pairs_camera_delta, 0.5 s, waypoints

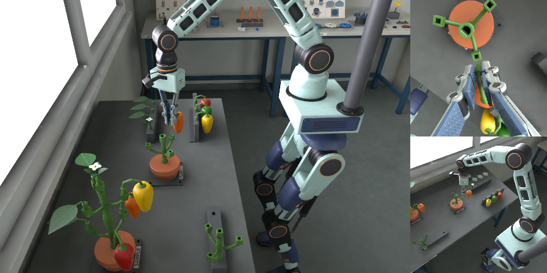R -118 -61 1150, 0 82 57, -89 -26 38, 11. Base. Camera 821, 0 -82 -58

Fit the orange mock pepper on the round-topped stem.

position x=-1 y=+9 z=-5 rotation rx=-0.2 ry=-0.6 rz=+0.2 grip=-10 | base forward=+0 left=+0 turn_left=+0.0
